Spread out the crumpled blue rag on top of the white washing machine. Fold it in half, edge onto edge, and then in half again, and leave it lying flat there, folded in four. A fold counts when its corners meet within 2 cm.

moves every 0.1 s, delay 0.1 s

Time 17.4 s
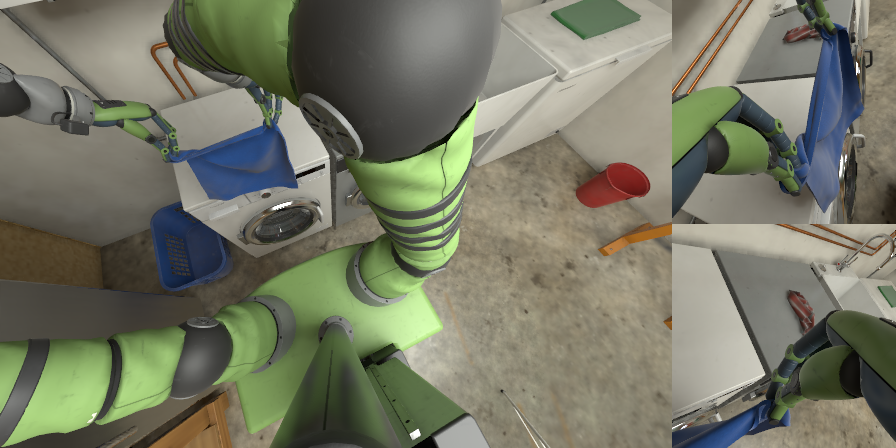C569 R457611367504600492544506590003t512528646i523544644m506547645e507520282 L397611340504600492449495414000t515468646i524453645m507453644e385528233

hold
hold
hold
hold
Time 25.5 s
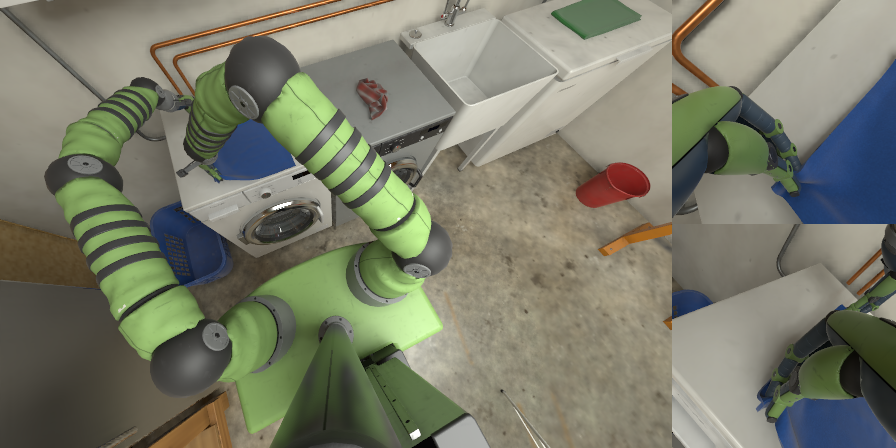C569 R390676365503600498429503570001t515529646i523546645m506545644e475556324 L363676424500600497505497400000t514468646i524454645m507453644e377596309

R492515495500499501500 L492514496
L497508498
hold
hold
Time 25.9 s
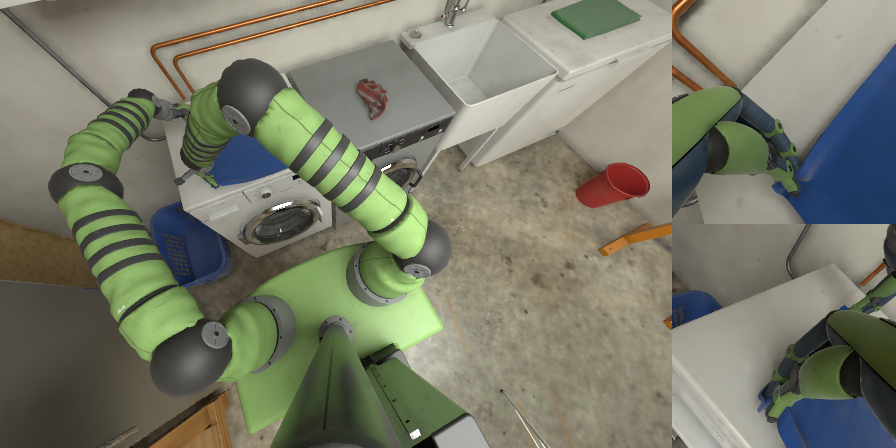C569 R385682363502600498428503569001t515529646i523546645m506545644e471561323 L359682422500600497504497400000t514468646i524454645m507453644e374600308

hold
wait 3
R503499499 L503498500
R504500500 L504498501
hold
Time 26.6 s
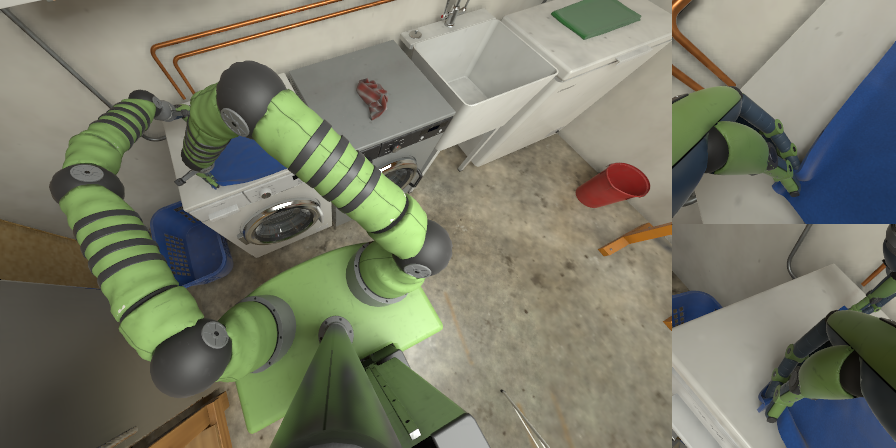C569 R385682363502600498428503569001t515529646i523546645m506545644e470561322 L359683422500600497504497400000t514468646i524454645m507453644e374600308

hold
hold
L502499499
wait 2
R498499500 L498498500
R494499502 L494498502
